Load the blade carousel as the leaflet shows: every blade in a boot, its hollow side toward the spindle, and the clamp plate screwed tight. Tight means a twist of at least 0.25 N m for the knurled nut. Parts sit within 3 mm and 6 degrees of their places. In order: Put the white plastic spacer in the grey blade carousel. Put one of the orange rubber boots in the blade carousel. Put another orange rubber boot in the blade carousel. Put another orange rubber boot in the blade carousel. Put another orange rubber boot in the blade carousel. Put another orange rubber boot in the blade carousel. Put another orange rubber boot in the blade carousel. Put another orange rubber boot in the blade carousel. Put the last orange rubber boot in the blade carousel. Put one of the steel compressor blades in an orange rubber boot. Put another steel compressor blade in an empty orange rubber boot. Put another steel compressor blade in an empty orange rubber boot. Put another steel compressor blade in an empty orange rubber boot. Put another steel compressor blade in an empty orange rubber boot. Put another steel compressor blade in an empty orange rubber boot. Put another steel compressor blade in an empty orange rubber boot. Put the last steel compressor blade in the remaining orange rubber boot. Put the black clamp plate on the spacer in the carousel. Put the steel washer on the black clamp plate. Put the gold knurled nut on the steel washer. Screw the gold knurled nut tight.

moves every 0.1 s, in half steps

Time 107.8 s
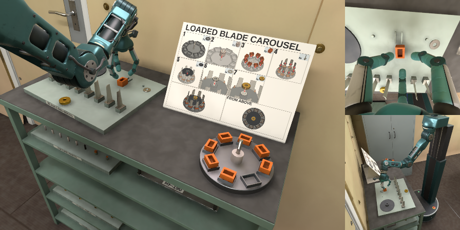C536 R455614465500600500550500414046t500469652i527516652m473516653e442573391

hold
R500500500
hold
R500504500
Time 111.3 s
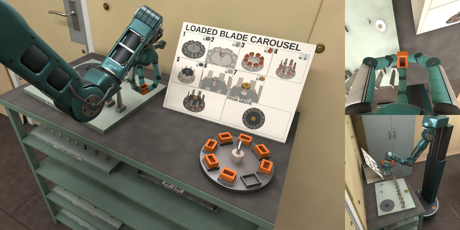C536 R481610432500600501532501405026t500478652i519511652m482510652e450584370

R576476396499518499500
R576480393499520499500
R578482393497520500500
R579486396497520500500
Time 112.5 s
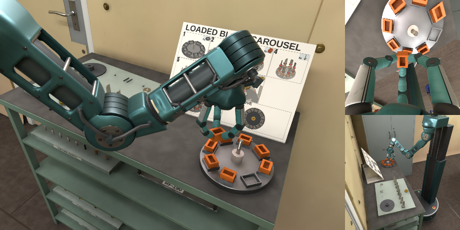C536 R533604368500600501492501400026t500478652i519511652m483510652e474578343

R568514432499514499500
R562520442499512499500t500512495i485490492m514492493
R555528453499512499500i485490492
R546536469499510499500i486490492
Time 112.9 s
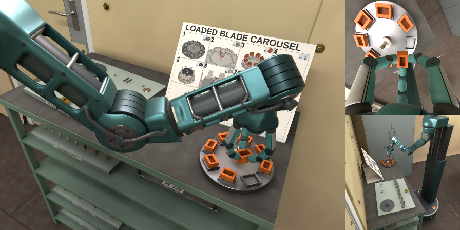C536 R545608356499600500484500401025t500478652i519511652m483510652e481572337

R537540482499508499500i486490492
R526540491500506497500i486490492
R517538499500506497500i486490492
R507528501i486490492
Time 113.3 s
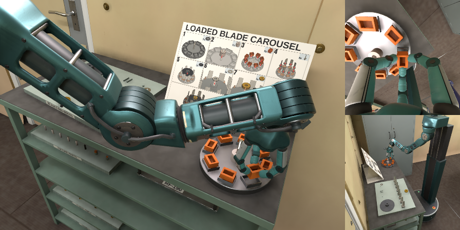C536 R553617353500600500477500403025t500478652i519511652m483510652e484570336

R501512501500502500500i486490492m513492493
Ri486490492m513492493
Ri486490492m513492493
Rt500511495i487490493m513492494
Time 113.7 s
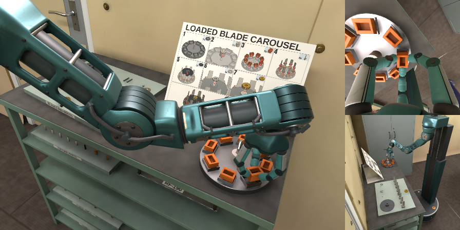C536 R553619353500600500476500403025t500478652i519511652m483510652e484570336

R497502500501498499500t500508497i491492495m508495496
R496504499i491492495m508495496
R494508498501500499500i491492495m509494496
R497510497501500499500i491492495m509494496
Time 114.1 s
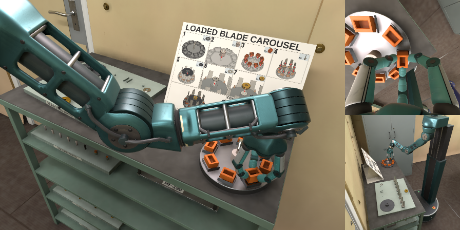C536 R552620352501600501477501403026t500478652i519511652m482510652e483571336

R499510499i491492495m509494496
R500512500i491492495m509494496
R500516500t500509496i489491495m511493495
R501518499t500511495i487490493m513492493
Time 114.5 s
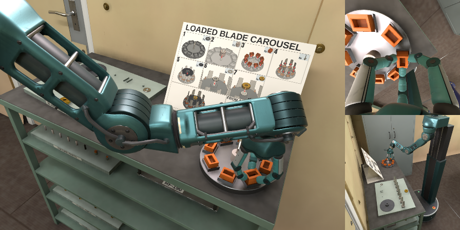C536 R552621352501600501477502403026t500479651i519511651m482510652e482571336

Rt500512495i487489493m514491493
Ri486489493
Rt500510496i488490494m511493495
Rt500512495i487489493m513492493
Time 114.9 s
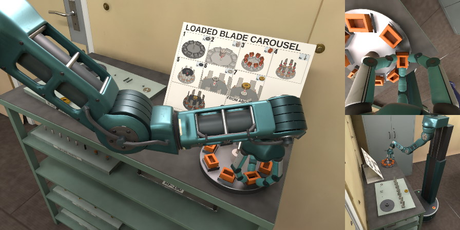C536 R552623352501600501477501403025t500478651i519511651m483510652e482571336

R500500500i486489493m513492493
Ri486489493
Ri486489493
Ri487489493
Ri487489493m513492494
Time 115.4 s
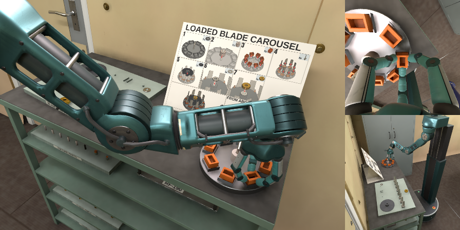C536 R552623352501600501477501403025t500478651i519511652m483510652e482572336

R500500500i487489493
Ri487488493
Ri487488493
Ri487488493
Rt500506498i493494497m507496497
R501502501t500499500i499500500m501500500
Ri501500500m499500500
R501500501t500499500i501501500m499501500
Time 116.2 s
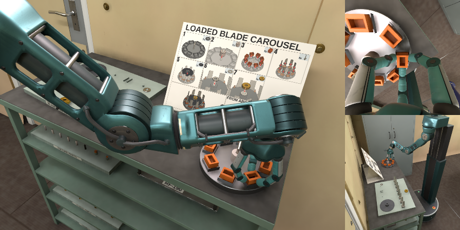C536 R552623352501600501477501403029t500477652i520512652m481511652e482571336

R501498501t500498500i502501500m498501500
R501496501t500497500i502501500m498501500
R501488499t500492500i506504500m492505500
R500478497t500494500m493504500
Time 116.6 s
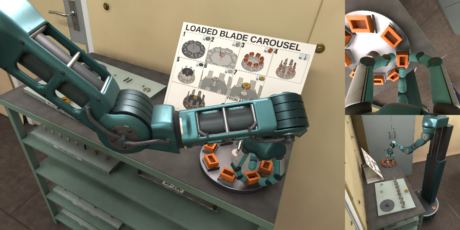C536 R553622352501600501477501403035t500473652i522513652m479512652e482571336

R490468494
R475458489501502501500
R458456493
R444460506503500500500
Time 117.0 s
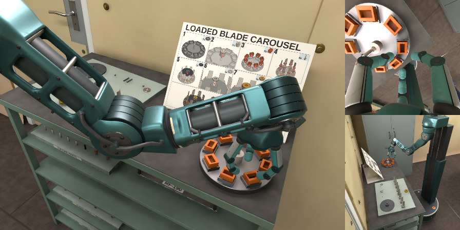C536 R546612351501600502476502403045t500469652i527515652m473515652e480574335

R428466527
R415468548501496501500
R408472562
R401480573500494500500
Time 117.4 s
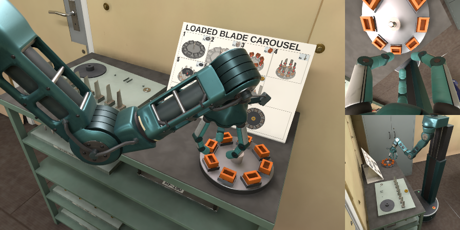C536 R528606361502600503478503402045t500469652i527515652m473515652e468582339

R399484579500492500500
R402486581500490503500
R405486584500488503500
R408486586501488501500
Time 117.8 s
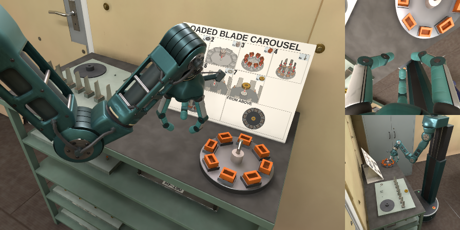C536 R507602379502600503486503401045t500469652i527515652m473515652e456588345

R408488589501486501500
R406490591499484501500
R405490592499484501500
R404492591500484503500
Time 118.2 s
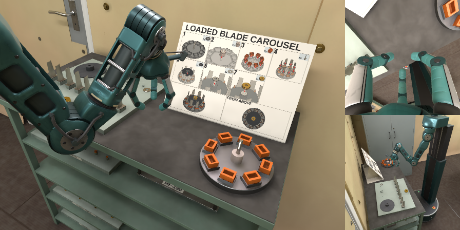C536 R489600395502600502496502400045t500469652i527515652m473515652e448590352

R403496588500484503500
R405498587500482500500
R408500586500482500500
R413502583500484503500
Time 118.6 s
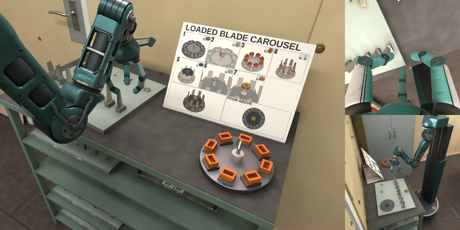C536 R466600416501600501510501401045t500469652i527515652m473515652e441590360

R421504574500486503500
R429508565499488501500
R439514551500490500500
R453522536501492501500
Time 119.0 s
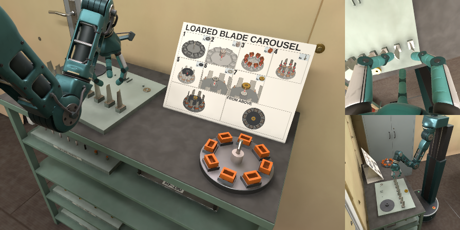C536 R451602429501600500519500402045t500469652i527515652m473515652e436589367

R470520522
R488510508
R499502501500498500500
hold
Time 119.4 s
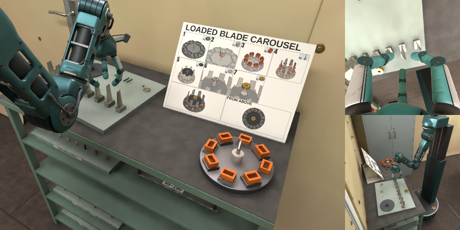C536 R448604431500600500520500402045t500469652i527515652m473515652e434589367

R500500500500500500500
R500504500t500504500i496498500m504498500
R500512503
R502520504m504498500
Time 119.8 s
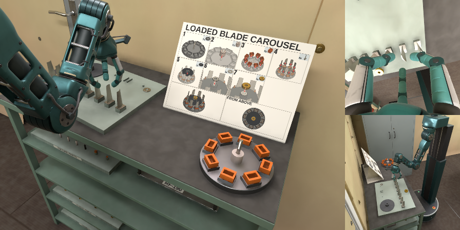C536 R448605431500600500520500402040t500472652i525514652m475514652e434589366

R500524503t500504500i496498500m504498500
R500522503m503498500
R500518500t500501500i498499499m502499499
R500512500t500505498i493496497m508496497
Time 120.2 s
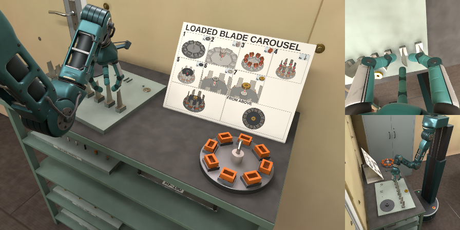C536 R449610432500600500520500402032t500475652i521512652m479512652e433590364

Rt500500501i499499500m501499500
Rt500505499i494496498m506496498
Rt500508497i490494495m510494495
Rt500500501i502501501m498501501
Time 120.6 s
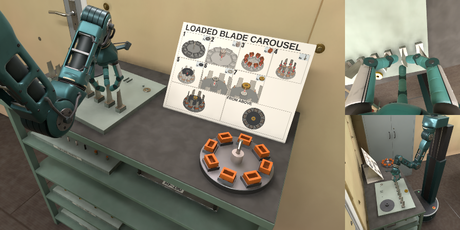C536 R449611432500600500520500402015t500482650i513507648m488507649e433590364

Rt500501502i501501503m499500503
Ri503502504m497502504
Rt500504501m501499502
Rt500505500i496498500m504498500
